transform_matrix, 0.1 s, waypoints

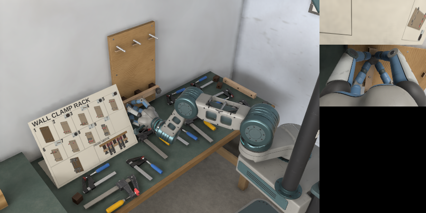R 723 321 119, 98 19 0, 11 -59 80, 23, tips 0 -20 157, 21 0 157, 0 22 156, -21 0 158. Base. Camera -412 940 1119, 65 -45 -61, -57 -82 0
matrix: -0.151 0.109 0.983 0.723 0.784 -0.593 0.186 0.321 0.602 0.798 0.004 0.119; gripper: 0.023; thumb: 0.000 -0.020 0.157; index: 0.021 0.000 0.157; middle: 0.000 0.022 0.156; ring: -0.021 0.000 0.158
base: 0.000 0.000 0.000

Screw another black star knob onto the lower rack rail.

matrix: -0.116 0.155 0.981 0.725 0.581 -0.791 0.193 0.323 0.805 0.593 0.002 0.119; gripper: 0.009; thumb: 0.000 -0.010 0.152; index: 0.001 0.000 0.147; middle: 0.000 0.006 0.148; ring: -0.001 0.000 0.148
